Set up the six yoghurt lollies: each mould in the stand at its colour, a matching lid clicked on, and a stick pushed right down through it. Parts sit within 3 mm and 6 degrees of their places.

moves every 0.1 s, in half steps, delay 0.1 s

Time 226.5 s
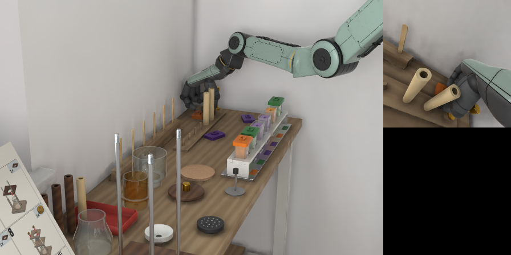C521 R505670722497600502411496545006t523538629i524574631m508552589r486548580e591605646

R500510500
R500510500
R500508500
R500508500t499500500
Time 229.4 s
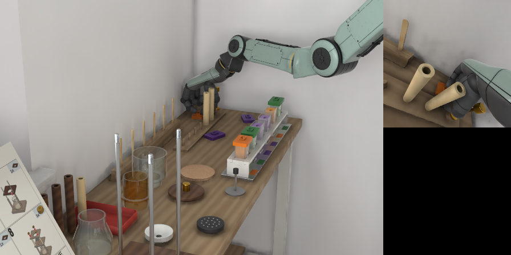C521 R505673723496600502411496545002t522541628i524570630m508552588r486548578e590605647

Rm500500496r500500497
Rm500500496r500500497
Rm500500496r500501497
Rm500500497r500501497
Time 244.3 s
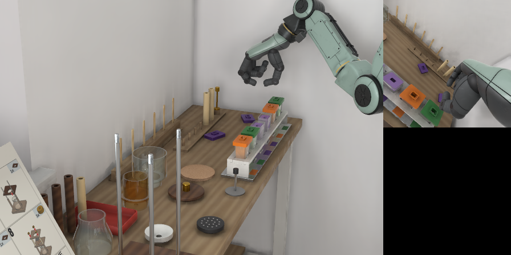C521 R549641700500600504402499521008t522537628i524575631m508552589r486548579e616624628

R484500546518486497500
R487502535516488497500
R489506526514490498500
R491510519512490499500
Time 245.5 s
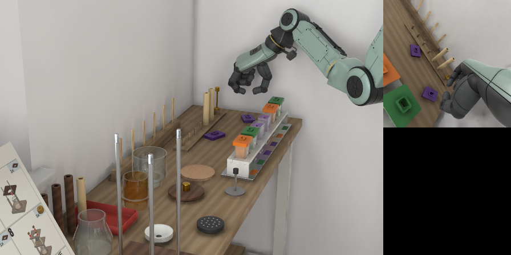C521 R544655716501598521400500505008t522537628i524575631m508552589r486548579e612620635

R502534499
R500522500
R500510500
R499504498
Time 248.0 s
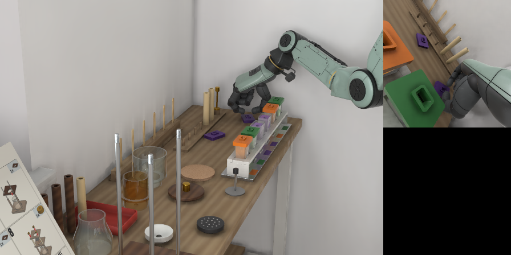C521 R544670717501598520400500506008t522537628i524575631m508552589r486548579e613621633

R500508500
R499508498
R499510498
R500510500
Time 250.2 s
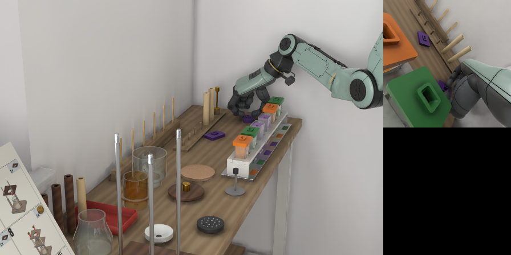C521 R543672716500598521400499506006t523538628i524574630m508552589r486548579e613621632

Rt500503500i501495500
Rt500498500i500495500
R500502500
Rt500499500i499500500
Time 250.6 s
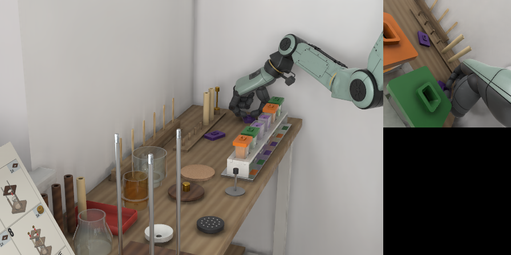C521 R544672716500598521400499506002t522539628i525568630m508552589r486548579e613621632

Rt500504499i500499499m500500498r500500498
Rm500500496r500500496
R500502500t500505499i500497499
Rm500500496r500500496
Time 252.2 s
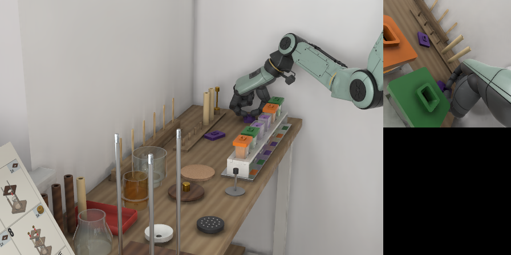C521 R544671716501598520400499505001t522540629i524568631m508554577r486550570e613621632

R498472501t500502499i500497499m500499502r500500501
R499462498m500499503r500500502
R498452499m500499503
R498444499r500499502
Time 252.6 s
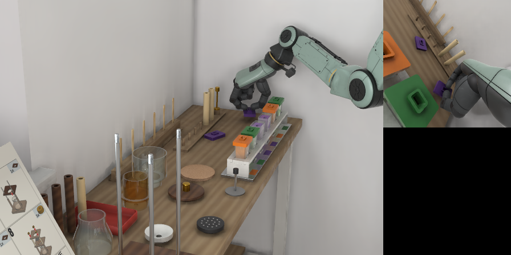C521 R543665716500598521400499506001t522540629i524567631m508553579r486550570e613621633

R497438497
R497438497
R496442495t500503499m500500501r500500501
R497450490t500504499i501496498
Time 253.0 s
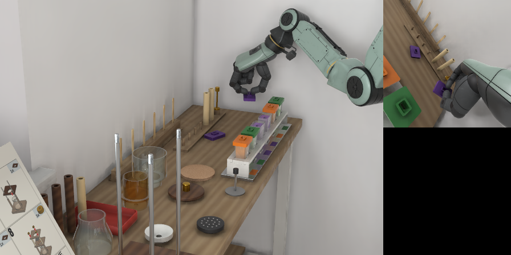C521 R543651716500598521400499506000t522541629i525567631m508552581r486549572e612620635

R500460485m500501500r500501500
R500470479m500501499r500501498
R502476472498504501500t500503499i500497498r500500499
R505484465498510501500
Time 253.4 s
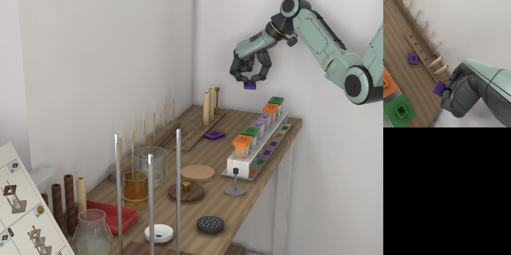C521 R543641711500598521400499506000t522541629i525567631m508553581r486550572e611620634

R507490459498512499500m500500501r500500501
R508496448496512499500r500500501
R508500441496512501500t500504498
R509502437496512501500i501496498
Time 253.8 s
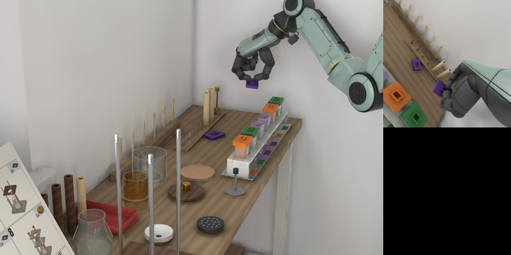C521 R544639703502598519401499514000t522541629i525567631m508553581r486550572e613623628

R508502435496514499500m500500499r500500499
R509504437496514499500m500500498r500501498
R509504437496512501500t500505498m500500497r500501497
R509504437496512501500
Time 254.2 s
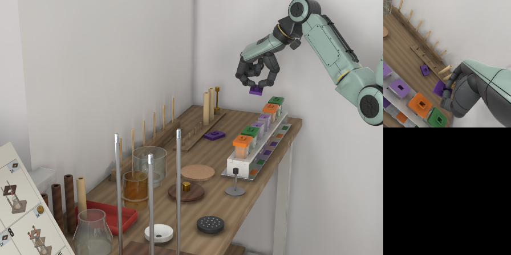C521 R546640688503599516403499525000t522541629i525567631m508553581r486550572e617627617

R509502439496514499500
R509502445498512499500
R508504454498510501500
R505506465496512501500
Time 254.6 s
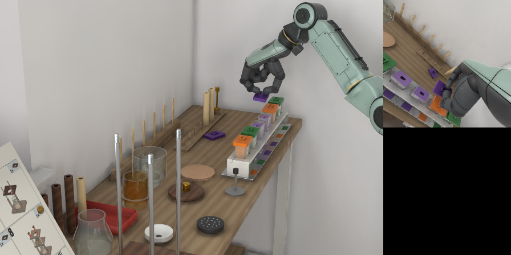C521 R549640673504599514406499535000t522541629i525567631m508553578r486551570e624630605

R502506472496510501500
R503510474
R504516476t500504498i500497499
R503520482t500503498m500500501r500500501
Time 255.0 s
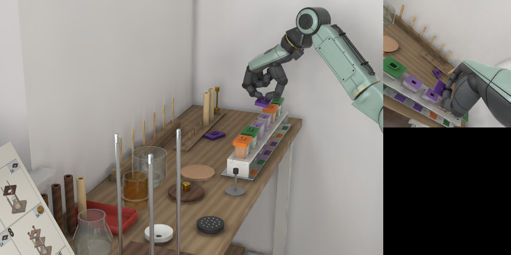C521 R550642667504599512408499540000t522541629i525567631m508553578r486551570e627631600

R502524487m500500502r500499502
R502522493m500500503
R499516498r500499502
hold
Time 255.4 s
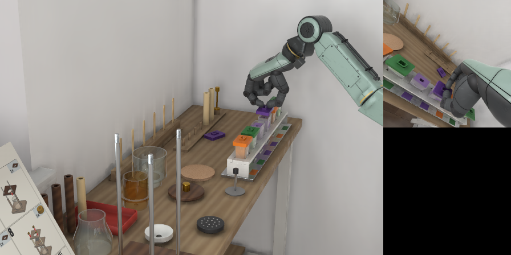C521 R550647665505599512408499540000t522541629i524567631m508553581r486550571e630631597

R500502500
hold
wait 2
R500500500499502498500
R501500502501502498500
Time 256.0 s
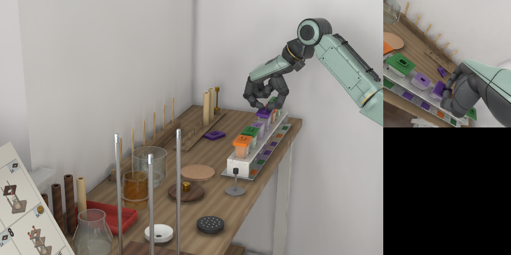C521 R550648664504599512408499540000t522541629i524567631m508553581r486550572e630631597

R501498502501500498500
R501500502501500498500
R501500502501500498500
R502502501501500498500
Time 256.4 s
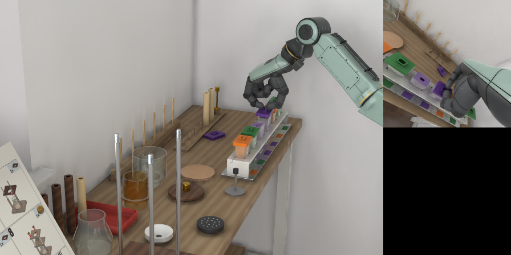C521 R550648665507599513409501541000t522541629i524567631m508553581r486550572e629631597

R502504501
R500506500
R500506500
R500506500
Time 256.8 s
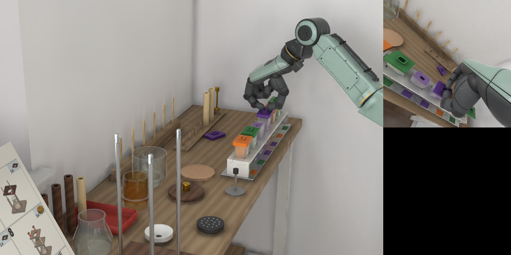C521 R550649665507599513409502541000t522541629i524567631m508553581r486550572e629631597

R500506500
R500506500
R500506500
R500506500
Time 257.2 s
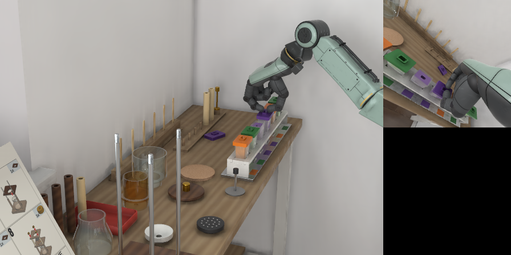C521 R550650665507599513409502541000t522541629i524567631m508553581r486550572e630631597

R500506500
R500506500
R500500500
hold
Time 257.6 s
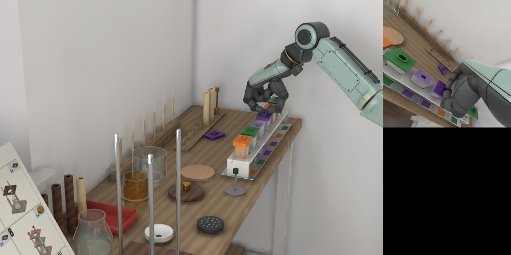C521 R550651665507599513409501541000t522541629i524567631m508553581r486550572e630631597

R500498500
hold
hold
hold
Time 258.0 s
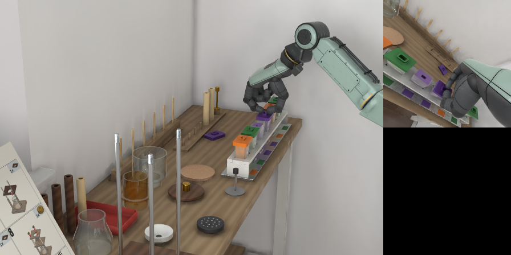C521 R550651665507599513409502541000t522541629i524567631m508553581r486550572e630631597

R500500500
R499502498
R499506498
R500508500
hold
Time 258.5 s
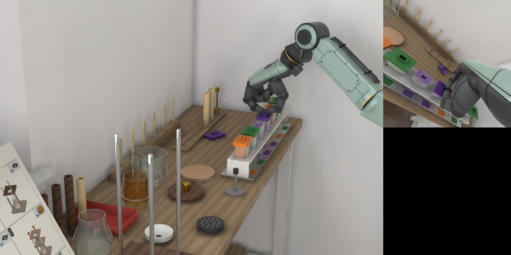C521 R550651665507599513409501541000t522541629i524567631m508553581r486550572e630631596

Ri501496498m500500501
hold
Rt502504499i501495497m500500499r500500499
Rm500500498r500501498
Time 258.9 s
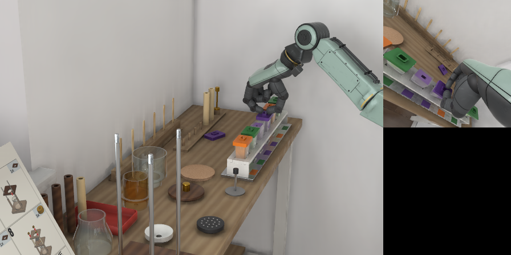C521 R550651665507599513409501541000t522541628i525567631m508553582r486550572e630631596

Rm500500497
R499508498r500501498
Rm500501498
hold
R500500500
hold
R500502500t501503500
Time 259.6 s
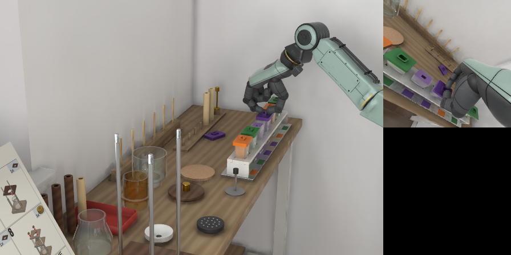C521 R550651665507599513409501541001t522541629i525567631m508554578r486551570e630631597

R501500498i501496498m500499501
R501496498r500500501
R500498500t501504499i501495497
Rt500503499i500497498
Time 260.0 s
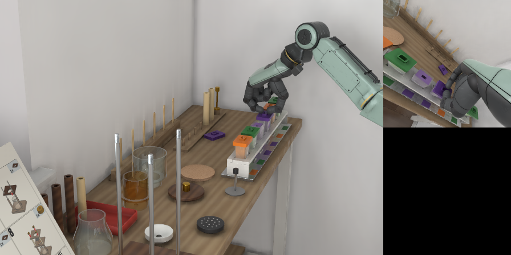C521 R550651665508599513409502541000t522541629i525567631m508553579r486551570e630631597

Rm500500502r500499501
Rr500499502
Rm500500502
hold
hold
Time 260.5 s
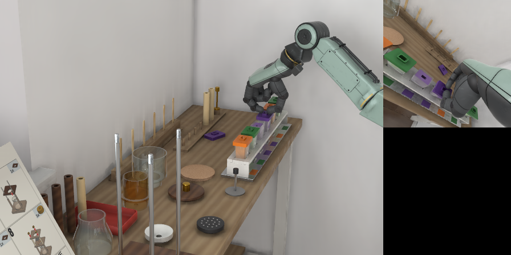C521 R550651665507599513409502541000t522541629i525567631m508553581r486550572e630631597

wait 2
R500498500
R500496500
hold
R500498500
R500498500
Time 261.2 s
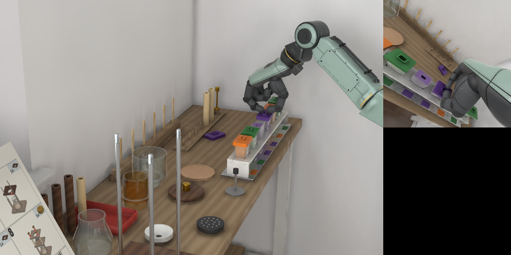C521 R550650665507599513409501541000t522541630i525567631m508553581r486550572e630631597

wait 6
R500502500t500502499i500499499
R500504500t500500501i500499500
Rt500499500i500501500
hold
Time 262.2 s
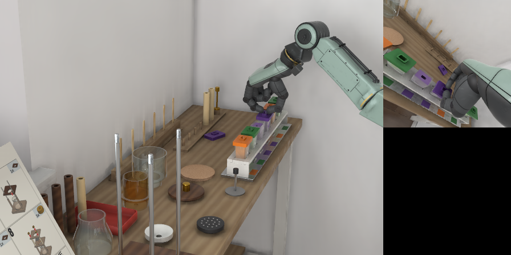C521 R550650665507599513409501541000t522541630i525567631m508553581r486550572e630631597

Rt500498500i500502500
Rt500497500i499504500m500500502r500500502
Rt500496499i499507500m500499504r500499504
Rt500498499m500498505r500499505
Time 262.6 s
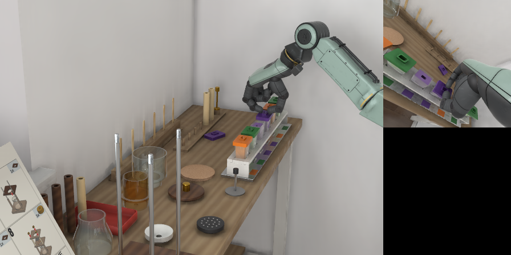C521 R550651665507599513409502541005t522538629i524572631m508552583r486550574e630631597

Rm500499504r500499505
R500498500t500501500m500500503
R500490500m500501502
R498480501m500501502
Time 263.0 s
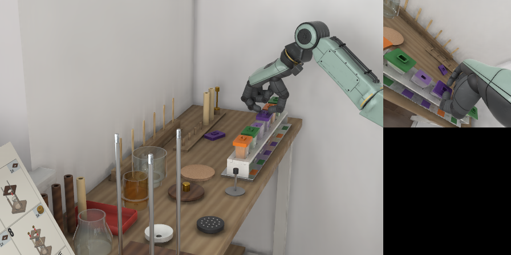C521 R550650665507599513409501541007t522537629i524575631m508552588r486548579e630631597

R492474502m500501502
R488472503r500500501
R483476507
R477480509498502501500
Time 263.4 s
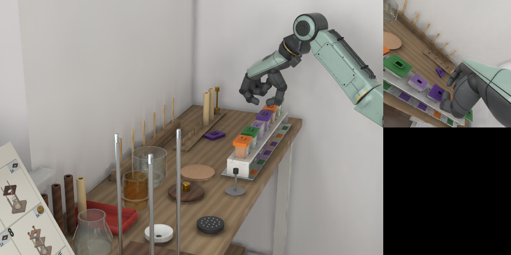C521 R548644666507599513409501541007t522538629i524575631m508552589r486548580e627631599

R476486511497506503500
R471492515497510505500
R460496520495512506500
R448498523493512506500
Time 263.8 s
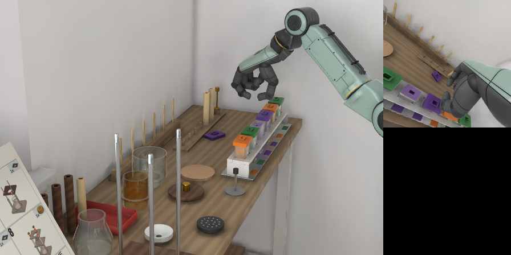C521 R541642669505599510412500547007t522538629i524575631m508552589r486549580e620630605

R437500528494514508500
R434502530496516507500
R439502526496514507500
R448502521496512507500
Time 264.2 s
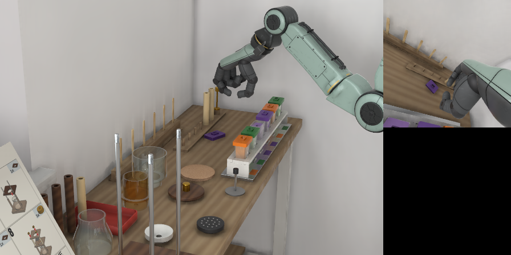C521 R528642674502600505417499555007t522538629i524575631m508552589r486549580e613628611

R461508517496510507500
R470516513498510507500
R476524511499506504500
R483530507
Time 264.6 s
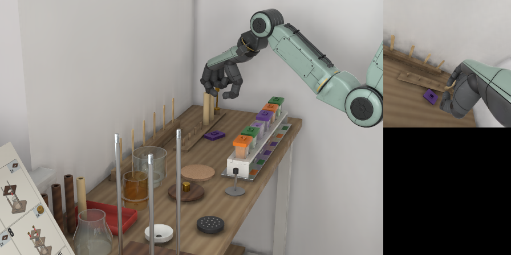C521 R519646678498600502421497562007t522538629i524575631m508552589r486549580e607626614

R490540503
R494548502
R499550502
R501548502
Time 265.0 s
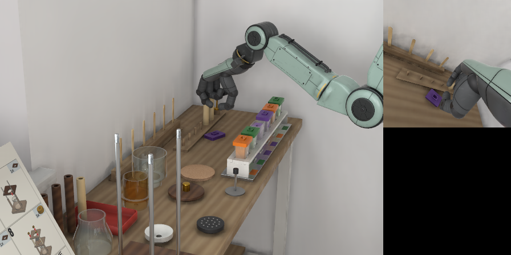C521 R517654679498600502421497562007t522538629i524575631m508552589r486549580e608626613

R502538499
R501526498
R500512500
hold
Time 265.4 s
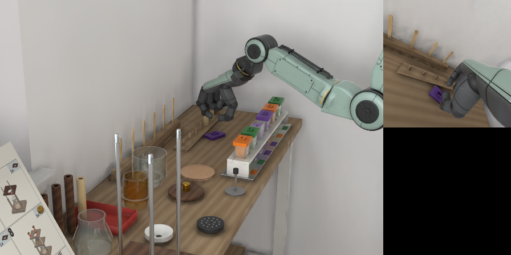C521 R517662679498600502421497562007t522538629i524575631m508552589r486549580e610627612

hold
hold
R500502500
R500506500500502500500
R502508499
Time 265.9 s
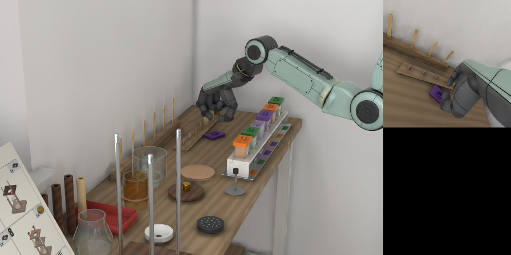C521 R517662679498600502421497562007t522538629i524575631m508552589r486549580e610627612

R500508500500502500500
R500508500
R499510498500502500500
R502510499500504500500
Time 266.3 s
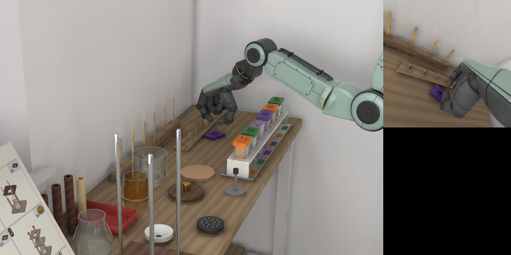C521 R517664679498600502422497563007t522538629i524575631m508552589r486549580e611627611

R502510499
R500508500500502500500
R500508500
R500508500500502500500
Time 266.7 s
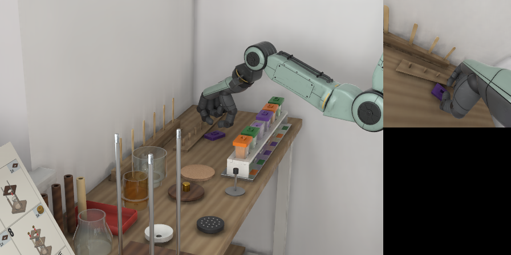C521 R517666679498600502424497565007t522538629i524575631m508552589r486549580e611627611

R500510500
R500510500
R500510500
R500510500
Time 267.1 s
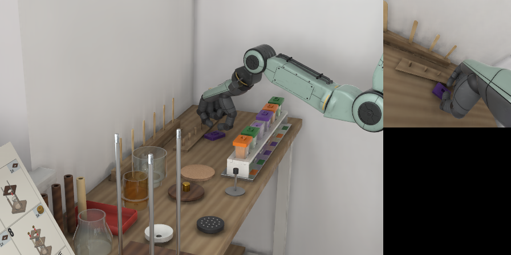C521 R517668679498600502424497565007t522538629i524575631m508552589r486549580e611628610

R502508499
R502508499
R500508500
R500510500
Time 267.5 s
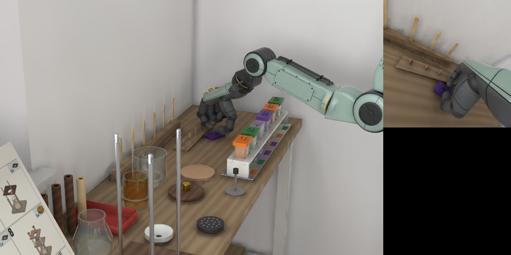C521 R517671679498600502424497565007t522538629i524575631m508552589r486549580e612628610

R500510500
R500508500
R500508500
R500510500
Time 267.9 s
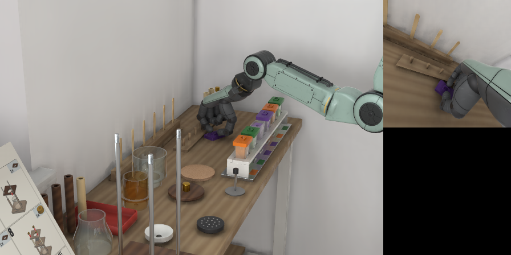C521 R517672679498600502424497565007t522538629i524575630m508552589r486549580e612628610

R500500500
hold
hold
hold
